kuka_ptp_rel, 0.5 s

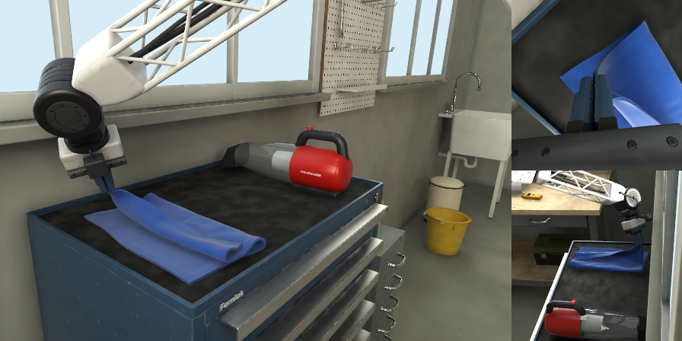R joints -32 17 17 89 -36 61 80, 822 393 1041, 30 -42 -86, -52 -82 22, 3. Camera 191 769 1267, 58 -77 -28, -79 -61 3

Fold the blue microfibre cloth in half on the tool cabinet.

PTP_REL {A1 -0.28, A2 1.59, A3 0.46, A4 -1.20, A5 -1.12, A6 -0.59, A7 1.64}
GRIP(0.5)
